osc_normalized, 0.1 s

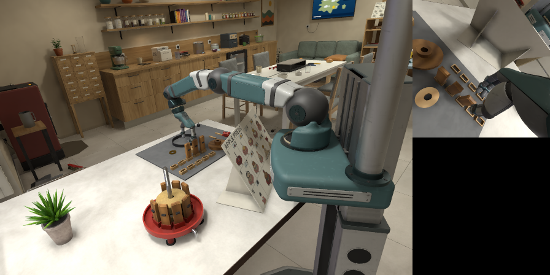R 577 -346 139, 23 -4 -97, -88 42 -23, 28, tips 15 26 124, 24 68 125, 7 68 125. Base. Camera 153 719 656, 26 -87 -42, -96 -25 -9

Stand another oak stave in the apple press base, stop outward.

[-0.001, -0.001, -0.006, 0.000, 0.000, 0.000, 0.42, 0.000, 0.000, 0.000, 0.000, 0.000, 0.000, 0.000, 0.000, 0.000, 0.000, 0.000, 0.000]
